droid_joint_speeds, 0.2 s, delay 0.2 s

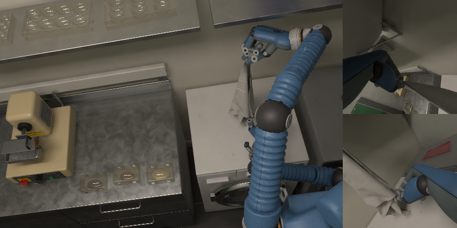R joints 35 -12 107 91 -46 106 -29, 650 188 145, 87 32 -37, 35 -94 0, 0, tips 26 67 199, 30 90 201, 11 72 101, -19 69 90. L joints 146 -6 37 71 -78 -100 76, 718 214 584, -10 60 -80, -69 -62 -38, 0, tips 26 -60 199, 31 -84 201, 11 -72 101, -18 -69 90. Torso joints 321. Camera -227 442 1847, 50 8 -86, -9 -99 -14

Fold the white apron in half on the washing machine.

[0.00, 0.00, 0.00, 0.00, 0.00, 0.00, 0.00, 1.00, 0.000, 0.000, 0.000, 0.000, 0.000, 0.000, 0.000, 0.000, 0.000, 0.000, 0.000, 0.000, 0.00, 0.00, 0.00, 0.00, 0.00, 0.00, 0.00, 1.00, 0.000, 0.000, 0.000, 0.000, 0.000, 0.000, 0.000, 0.000, 0.000, 0.000, 0.000, 0.000, 0.000]
